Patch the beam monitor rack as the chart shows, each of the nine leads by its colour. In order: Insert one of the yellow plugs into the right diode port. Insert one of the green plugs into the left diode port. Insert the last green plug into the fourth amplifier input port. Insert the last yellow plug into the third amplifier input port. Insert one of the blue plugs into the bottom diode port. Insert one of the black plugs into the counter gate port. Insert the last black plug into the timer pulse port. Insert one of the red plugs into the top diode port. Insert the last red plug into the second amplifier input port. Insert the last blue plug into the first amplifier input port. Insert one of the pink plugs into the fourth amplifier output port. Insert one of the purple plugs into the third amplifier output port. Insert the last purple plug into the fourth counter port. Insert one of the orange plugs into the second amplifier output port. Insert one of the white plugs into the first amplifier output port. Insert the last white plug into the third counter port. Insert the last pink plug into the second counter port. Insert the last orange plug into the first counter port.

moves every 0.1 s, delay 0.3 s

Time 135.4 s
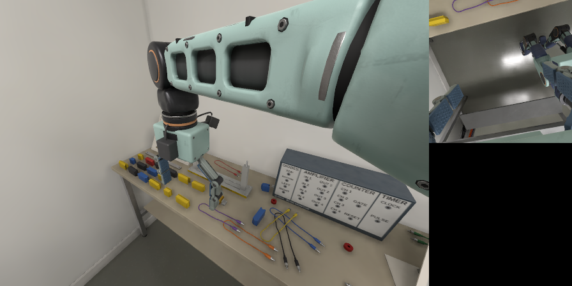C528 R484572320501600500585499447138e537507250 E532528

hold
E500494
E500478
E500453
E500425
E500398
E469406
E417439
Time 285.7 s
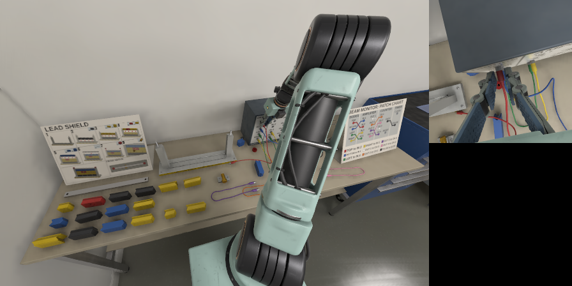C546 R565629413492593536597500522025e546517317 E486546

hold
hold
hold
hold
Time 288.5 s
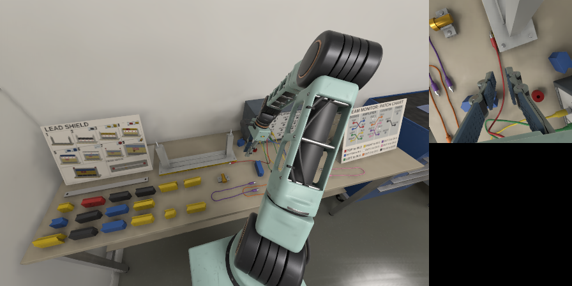C546 R542655384480598497484500599022e553525323 E486546

R499502500
R496510500501502500500
R493521499501503499500
R493531499500503499500
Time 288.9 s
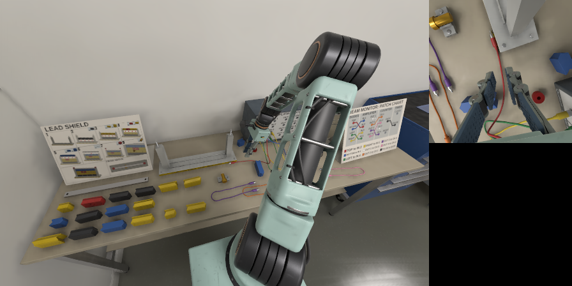C546 R542655385480598496484500599022e553525323 E486546

R494535500
R496528501
R498517500
R500506500
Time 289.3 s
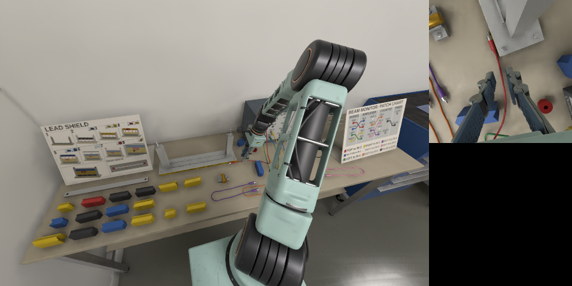C546 R540665384481598497487500599022e553528327 E486546

R500502499
hold
hold
R500502499500500501479
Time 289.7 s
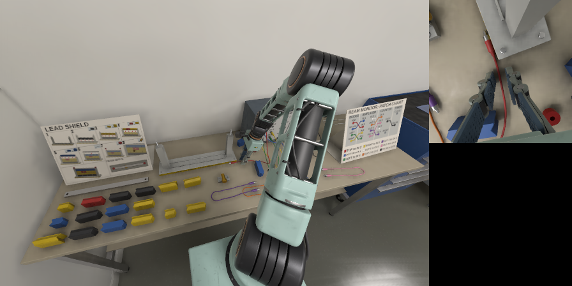C546 R539671385481598498487500599021e553533331 E486546

hold
hold
hold
hold
hold
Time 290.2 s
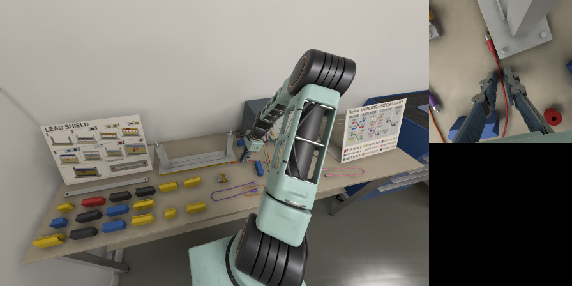C546 R539671384480598498487500599003e554533331 E486546

hold
hold
hold
hold
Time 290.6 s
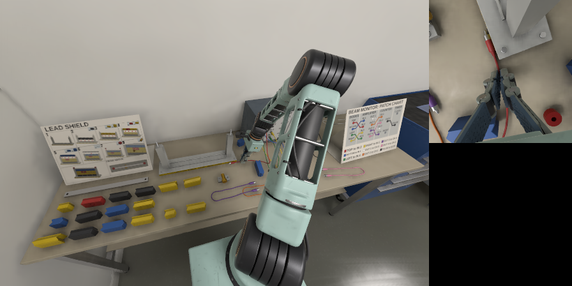C546 R539671384480598498487500599003e554533331 E486546

R503496494500494500500
R506492488500486499500
R508492484500479499500
R508495483499475500500
R507501486499475500500
R507505489500479500521
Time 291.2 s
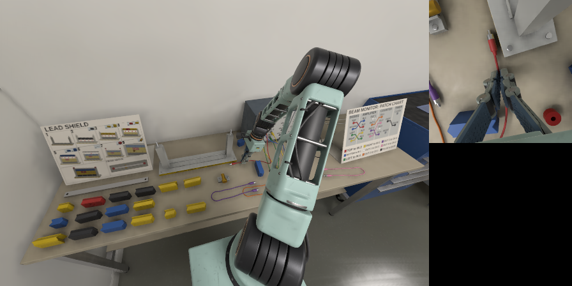C546 R540670382481598496478500597003e555531329 E486546

R503505493500488500500
hold
R500500500
hold
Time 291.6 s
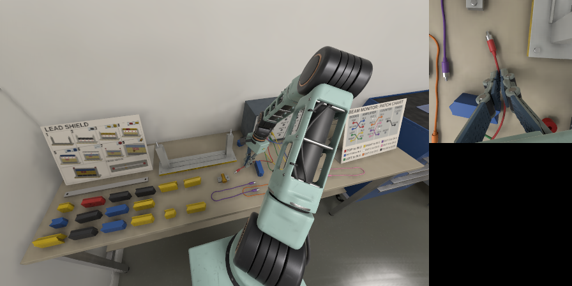C546 R544670375484598489444500583009e558532328 E486546

hold
hold
R500492500500500500504
R500483500
R500472500
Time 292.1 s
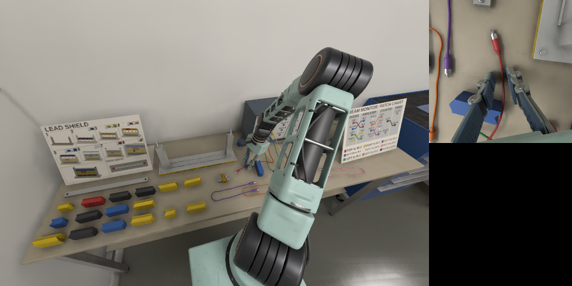C546 R544670375484598489442500582024e558532328 E486546

R496466498499500501500
R484462494496500506500
R474466490493500509500
R480486492494500508500
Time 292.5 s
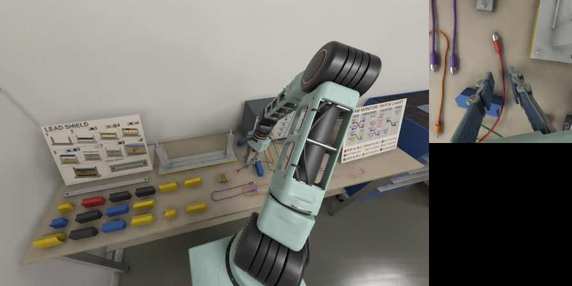C546 R544663375484598489442500582028e557528324 E486546

R489506496497500505500
R496511499
hold
hold
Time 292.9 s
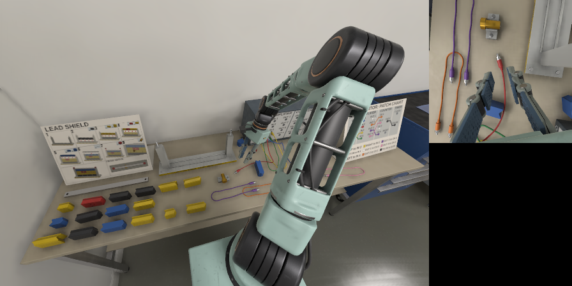C546 R536650372475595483442500582028e557523319 E486546

hold
R497511497499500502500
R494524494498499503500
R493535494497499503500
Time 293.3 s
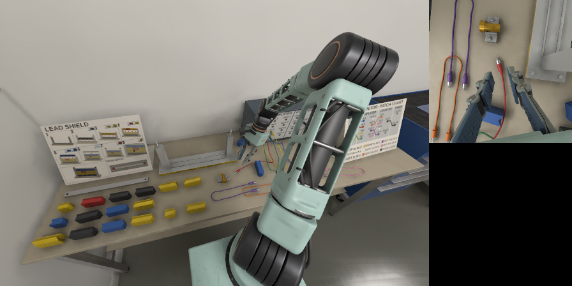C546 R535653372473595482443500582028e558525321 E486546

R494538495
R496531496500500501500
R498518498
R500507499500500500500
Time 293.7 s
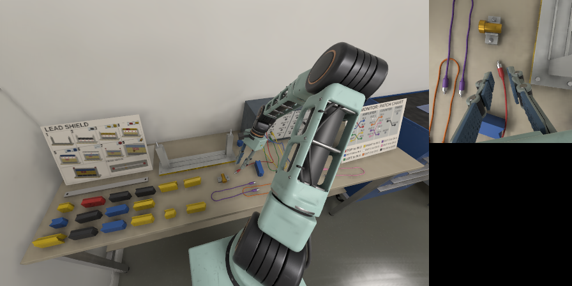C546 R533662370470593479442500581028e561531326 E486546

hold
hold
R500502500
R500501500501500500490
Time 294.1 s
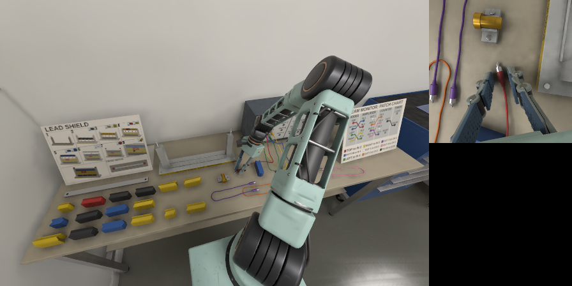C546 R532671369470593478442500581028e562536330 E486546

R500501500501500500490
R500501500500500500472
hold
hold
hold
